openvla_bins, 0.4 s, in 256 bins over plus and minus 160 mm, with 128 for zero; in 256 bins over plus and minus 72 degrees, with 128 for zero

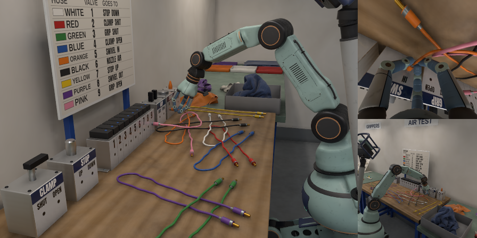R -2 -45 1500, -39 83 39, -29 29 -91, 8, tips 0 -17 147, 9 5 147, -8 5 147. Base. Camera 461, -1 -95 -30

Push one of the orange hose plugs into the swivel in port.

128 128 128 128 128 128 0 128 134 125 120 124 124 136 123 124 128 128 128
